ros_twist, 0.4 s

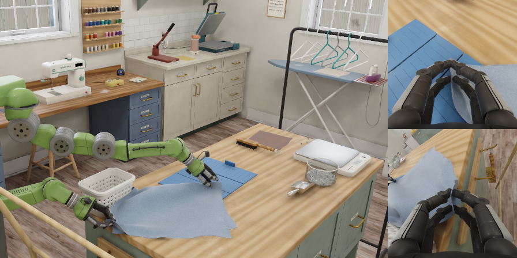R 534 264 939, 66 53 -53, 28 -83 -48, 0, tips 20 -5 148, 18 6 146, -18 4 146, -18 -7 147. L 627 801 952, 48 54 -69, 70 -71 -7, 0, tips 18 2 147, 18 -7 148, -18 -8 148, -18 9 149. Camera 1706 -711 1924, -58 73 -36, 77 64 5

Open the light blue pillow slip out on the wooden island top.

right_twist: {linear: {x: 0.000, y: 0.000, z: 0.000}, angular: {x: 0.00, y: 0.00, z: 0.00}}
right_gripper: {position: 0.000}
right_thumb: {thumb_x: 0.000, thumb_y: 0.000, thumb_z: 0.000}
right_index: {index_x: 0.000, index_y: 0.000, index_z: 0.000}
right_middle: {middle_x: 0.000, middle_y: 0.000, middle_z: 0.000}
right_ring: {ring_x: 0.000, ring_y: 0.000, ring_z: 0.000}
left_twist: {linear: {x: 0.000, y: 0.000, z: 0.000}, angular: {x: 0.00, y: 0.00, z: 0.00}}
left_gripper: {position: 0.038}
left_thumb: {thumb_x: 0.000, thumb_y: 0.137, thumb_z: 0.052}
left_index: {index_x: 0.000, index_y: -0.159, index_z: 0.082}
left_middle: {middle_x: 0.000, middle_y: -0.171, middle_z: 0.080}
left_ring: {ring_x: 0.000, ring_y: 0.169, ring_z: 0.080}
